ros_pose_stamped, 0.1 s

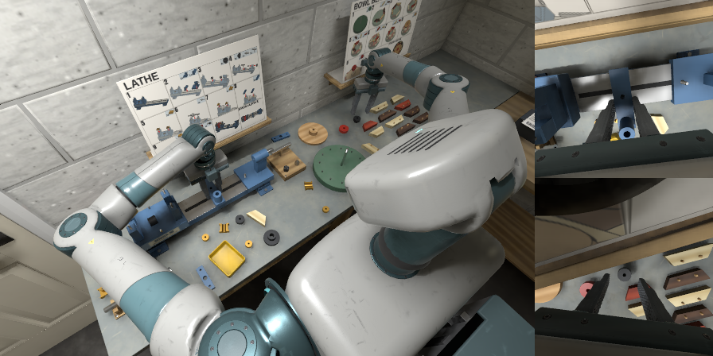R 616 -700 70, 0 1 -100, -42 -91 -1, 59. L 571 77 115, 0 0 -100, 0 -100 0, 36. Base. Camera 48 221 926, 47 -34 -82, -56 -83 1
right_pose: {position: {x: 0.6161, y: -0.7003, z: 0.0699}, orientation: {x: -0.976, y: 0.216, z: 0.002, w: 0.004}}
right_gripper: {position: 0.0593}
left_pose: {position: {x: 0.5713, y: 0.0767, z: 0.1147}, orientation: {x: 1.000, y: 0.002, z: -0.002, w: 0.001}}
left_gripper: {position: 0.0358}
base: {forward: 0.0000, left: 0.0000, turn_left: 0.000}

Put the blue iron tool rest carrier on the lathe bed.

right_pose: {position: {x: 0.6158, y: -0.7005, z: 0.0700}, orientation: {x: -0.976, y: 0.217, z: 0.002, w: 0.004}}
left_pose: {position: {x: 0.5719, y: 0.0773, z: 0.1131}, orientation: {x: 1.000, y: 0.002, z: 0.000, w: 0.002}}
left_gripper: {position: 0.0256}
base: {forward: 0.0000, left: 0.0002, turn_left: 0.000}
